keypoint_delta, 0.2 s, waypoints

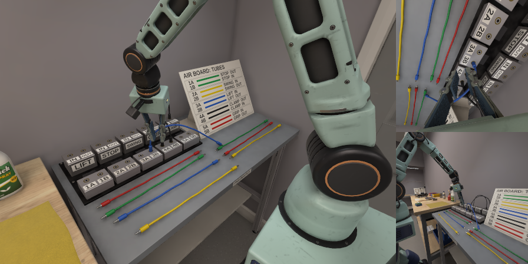R -119 385 604, 3 96 27, -99 0 12, 20. Base. Camera 518, 2 52 85, 100 -4 0

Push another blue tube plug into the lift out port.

R535487517489505487489506467 B500500500
